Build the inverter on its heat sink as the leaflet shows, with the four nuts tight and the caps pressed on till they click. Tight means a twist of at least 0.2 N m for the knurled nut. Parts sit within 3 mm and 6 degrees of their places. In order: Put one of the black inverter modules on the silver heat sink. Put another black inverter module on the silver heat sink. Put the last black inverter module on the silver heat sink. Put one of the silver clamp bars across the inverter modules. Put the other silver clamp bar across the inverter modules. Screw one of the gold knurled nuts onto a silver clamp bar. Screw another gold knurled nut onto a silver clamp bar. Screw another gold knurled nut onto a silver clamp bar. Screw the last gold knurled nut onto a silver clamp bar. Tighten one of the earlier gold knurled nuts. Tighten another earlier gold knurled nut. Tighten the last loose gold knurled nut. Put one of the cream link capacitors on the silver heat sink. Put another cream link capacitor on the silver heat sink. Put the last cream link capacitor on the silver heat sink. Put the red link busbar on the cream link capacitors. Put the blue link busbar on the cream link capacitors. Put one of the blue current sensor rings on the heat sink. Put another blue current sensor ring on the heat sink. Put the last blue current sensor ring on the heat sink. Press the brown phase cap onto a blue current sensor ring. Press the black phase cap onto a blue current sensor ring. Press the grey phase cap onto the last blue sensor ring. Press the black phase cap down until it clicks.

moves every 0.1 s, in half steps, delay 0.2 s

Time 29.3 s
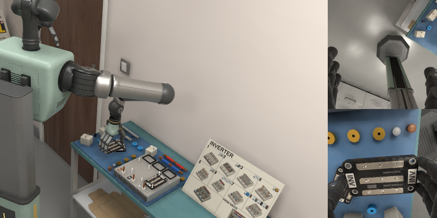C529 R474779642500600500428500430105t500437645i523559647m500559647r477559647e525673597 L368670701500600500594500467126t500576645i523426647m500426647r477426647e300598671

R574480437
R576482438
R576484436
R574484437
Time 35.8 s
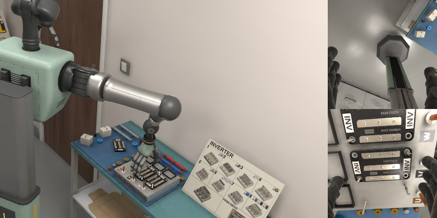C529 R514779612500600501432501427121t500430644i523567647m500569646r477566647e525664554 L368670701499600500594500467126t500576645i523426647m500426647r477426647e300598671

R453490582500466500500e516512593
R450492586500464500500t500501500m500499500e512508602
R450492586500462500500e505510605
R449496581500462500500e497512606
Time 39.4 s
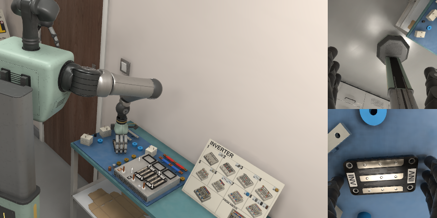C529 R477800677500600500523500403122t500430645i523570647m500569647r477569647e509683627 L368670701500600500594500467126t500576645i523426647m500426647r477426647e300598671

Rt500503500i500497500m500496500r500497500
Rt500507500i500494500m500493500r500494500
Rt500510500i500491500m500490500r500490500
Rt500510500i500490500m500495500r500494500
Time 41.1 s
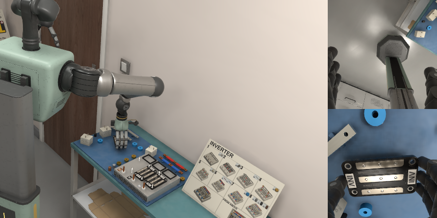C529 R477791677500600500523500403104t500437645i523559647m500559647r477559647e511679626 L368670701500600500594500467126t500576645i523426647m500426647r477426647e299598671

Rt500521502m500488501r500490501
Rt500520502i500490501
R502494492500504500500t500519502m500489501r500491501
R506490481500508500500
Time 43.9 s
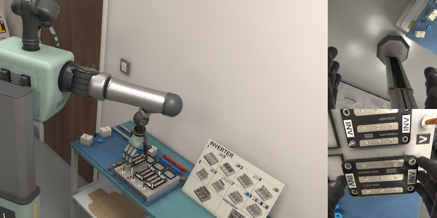C529 R502779623500600500429500430105t500436645i523559647m500559647r477559647e528667566 L368670701499600500594500467126t500576645i523426647m500426647r477426647e300598671

hold
hold
hold
R496500499
R496502499
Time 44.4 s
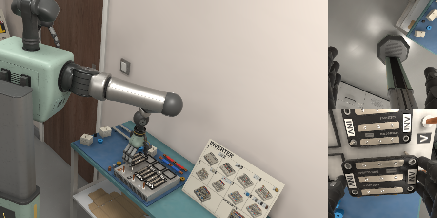C529 R502779623500600500429500430105t500436645i523559647m500559647r477559647e528667566 L368670701499600500594500467126t500576645i523426647m500426647r477426647e300598671

R498504498
R498508498
R496510497
R496508497
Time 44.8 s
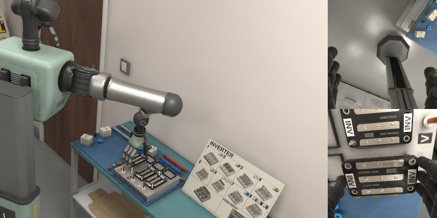C529 R502781623500600500429500430105t500436645i523559647m500559647r477559647e528668567 L368670701499600500594500467126t500576645i523426647m500426647r477426647e300598671

hold
R498500500
hold
hold
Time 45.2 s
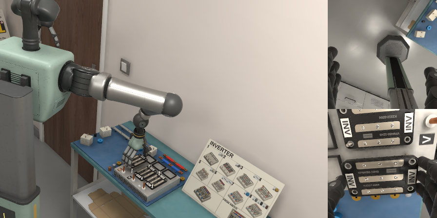C529 R502782623500600500429500430105t500437645i523559647m500559647r477559647e528669567 L368670701499600500594500467126t500576645i523426647m500426647r477426647e300598671

R498506500
R498516500
R496522499
R496522499e500506518
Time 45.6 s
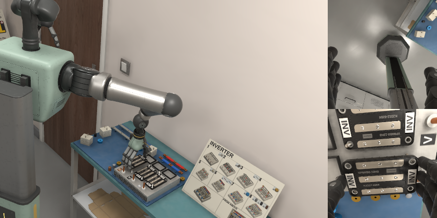C529 R502784623500600500429500430105t500437645i523559647m500559647r477559647e528669568 L368670701499600500594500467126t500576645i523426647m500426647r477426647e300598671

R498516500e501502515
R498510500e500504508
Re501502504
hold
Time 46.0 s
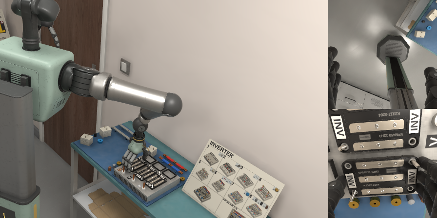C529 R502789623500600500429500430105t500437645i523559647m500559647r477559647e528670571 L368670701499600500594500467126t500576645i523426647m500426647r477426647e300598671

hold
Rt500519502
R498498500t500515502i500493501m500492501r500493501
Rt500505501i500498500m500497500r500498500
Rt500499500i500501500m500501500r500501500
hold
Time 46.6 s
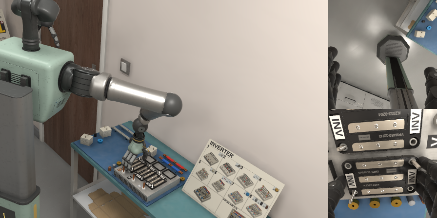C529 R502789623500600500429500430106t500436645i523560647m500560646r477560647e528670571 L368670701499600500594500467126t500576645i523426647m500426647r477426647e300598671

Rt500499500
Rt500499500i500501500m500501500r500501500
Rt500497500i500503500m500503500r500503500
Rt500495500i500505500m500506500r500505500
Rm500505500
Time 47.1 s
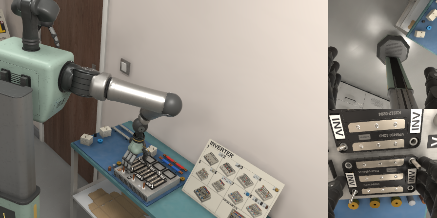C529 R502789623500600500429500430110t500434645i523562647m500562646r477562647e528670571 L368670701499600500594500467126t500576645i523426647m500426647r477426647e300598671

Rt500495499
Rr500501500
Rm500505499
Rt500494498
Rm500506499
Rt500493497
R498496498m500507498
R498490498
R498474500t500493497m500508498
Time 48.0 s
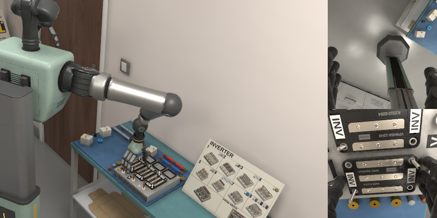C529 R502789623500600500429500430112t500434646i523566647m500563648r477566646e528670571 L368670701499600500594500467126t500576645i523426647m500426647r477426647e300598671

R498462502t500499499i500498500m500503499r500498500
R493454513t500507501i500495500m500494500r500494500
R488454528t500512501i500492500m500489500r500491500
R481466553t500514501i500490500m500487500r500490500
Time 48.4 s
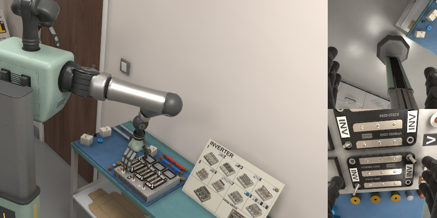C529 R502783624500600500429500430121t500430644i523565647m500568646r477565647e528668569 L368670701499600500594500467126t500576645i523426647m500426647r477426647e300598671

R475480572500500500500i500489500m500488500r500489500
R472490588t500507500i500489500m500489500r500489500
R471496592t500505500i500489500m500489500r500489500e492510600
R471498594t500506500i500489500m500489500r500489500e485508605
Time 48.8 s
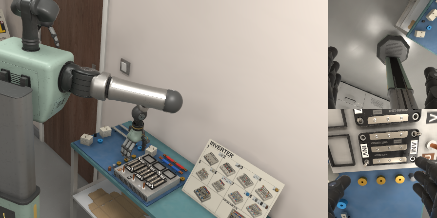C529 R498777637500600500429500430092t500443645i523553647m500553646r477553646e528670582 L368670701499600500594500467126t500576645i523426647m500426647r477426647e300598671

R471500592t500507500i500488500m500488500r500489500e480508598
R469500592t500509500i500488500m500488500r500488500e475510593
R469502592t500510500i500488500m500488500r500488500e470510590
R471506592t500510500i500488500m500488500r500488500
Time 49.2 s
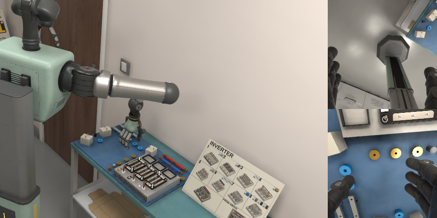C529 R492777658500600500429500430073t500449645i523540647m500540646r477539646e524671604 L368670701499600500594500467126t500576645i523426647m500426647r477426647e300598671

R471508592t500510500i500489500m500489500r500489500
R471510592t500510500i500495500m500495500r500495500
R471512592t500511500i500496500m500496500r500496500
R471512592t500512500
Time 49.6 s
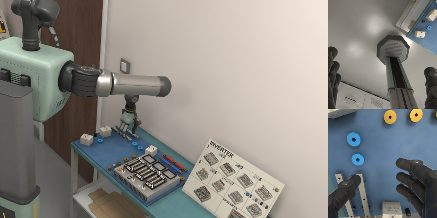C529 R486778679500600499429499430048t500460645i523526647m500526646r477526647e514674623 L368670701499600500594500467126t500576645i523426647m500426647r477426647e300598671

R472512588t500502500i500499500m500499500r500499500
R474518576t500510498i500493499m500493499r500494499
R479526561t500502500i500499500m500499500r500499500
R488534538t500505500
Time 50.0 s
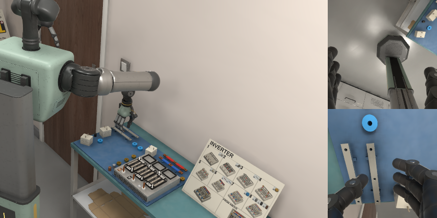C529 R479782699500600499429499430037t500469645i523524647m500524646r477524646e501678639 L368670701499600500594500467126t500576645i523426647m500426647r477426647e300598670

R494538519t500506499i500499500m500499500r500498500
R499530506t500514496i500494498m500494498r500494498
R500520500t500501500i500501500m500501500r500501500
R501510496m500503501
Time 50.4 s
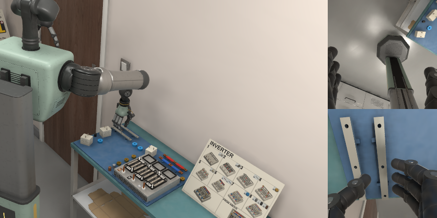C529 R477789707500600499429499430028t500476644i523521646m500521646r477521646e492683644 L368670701500600500594500467126t500576645i523426647m500426647r477426647e299598670

hold
hold
hold
hold
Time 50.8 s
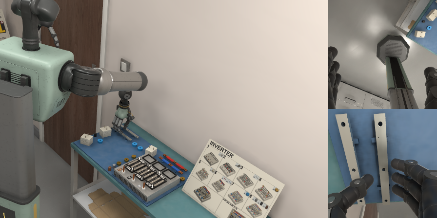C529 R477792707500600500429500430029t500476644i523522646m500523647r477522646e492684644 L368670701500600500594500467126t500576645i523426647m500426647r477426647e299598670

hold
hold
R501498496
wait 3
R499506494
R498514491
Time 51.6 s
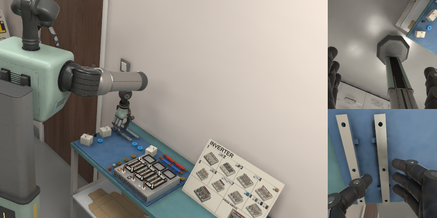C529 R477792707500600500429500430029t500476644i523522646m500523647r477522646e492684644 L368670701500600500594500467126t500576645i523426647m500426647r477426647e299598670

R500520492
R499524494
R499520494
R499512496
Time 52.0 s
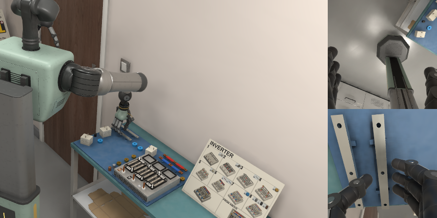C529 R477795706500600500429500430029t500476644i523522646m500523647r477522646e491686644 L368670701500600500594500467126t500576645i523426647m500426647r477426647e299598670

hold
hold
R500498498t500501500i500499500m500498500r500499500
Rt500504500i500495500m500495500r500496500
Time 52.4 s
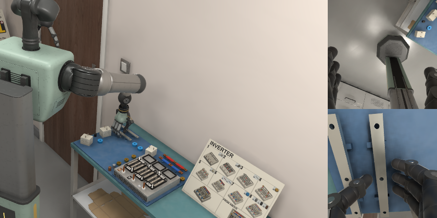C529 R477798706500600500429500430029t500476644i523522646m500523647r477522646e491687644 L368670701500600500594500467126t500576645i523426647m500426647r477426647e299598670

Rt500508500i500492500m500491500r500492500
Rt500510500i500490500m500495500r500490500
Rt500504500i500495500m500495500r500496500
Rt500504500i500496500m500496500r500496500
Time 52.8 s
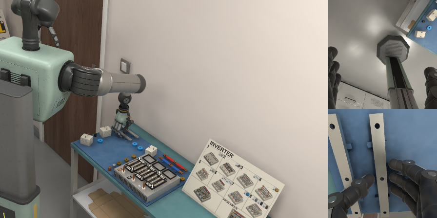C529 R477798706500600500429500430017t500482645i523516647m500516647r477516646e490687644 L368670701500600500594500467126t500576645i523426647m500426647r477426647e299598670

Rt500504498i500498499m500497499r500498499
Rt500514494i500493497m500493497r500493497
Rt500522489i500488495m500489495r500489495
Rt500523488i500488495m500489495r500488495
Rt500523488i500487495m500488495r500488495
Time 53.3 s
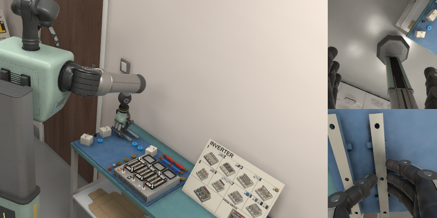C529 R477798706500600500429500430011t500485644i523513646m500513646r477513646e490687644 L368670701500600500594500467126t500576645i523426647m500426647r477426647e299598670

R499494496m500487495r500487495
R499486496t500522489
R500472498i500486494
R500462500
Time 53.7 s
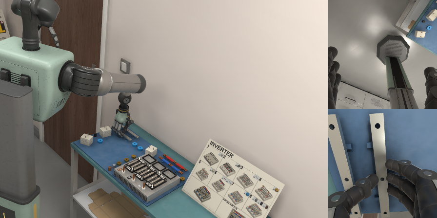C529 R477797706500600500429500430010t500485643i523513646m500513646r477513646e491687644 L368670701500600500594500467126t500576645i523426647m500426647r477426647e299598670

R498460500e508476502
R498466498e506478501
R500478498e502488502
Re495498505
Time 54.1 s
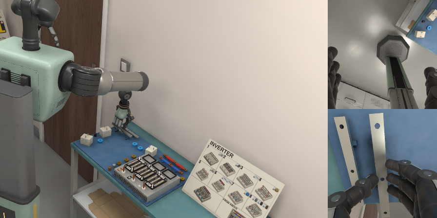C529 R477790706500600500429500430010t500485643i523513646m500513646r477513646e494682643 L368670701500600500594500467126t500576645i523426647m500426647r477426647e299598670

hold
hold
hold
hold
R503494484500510500500
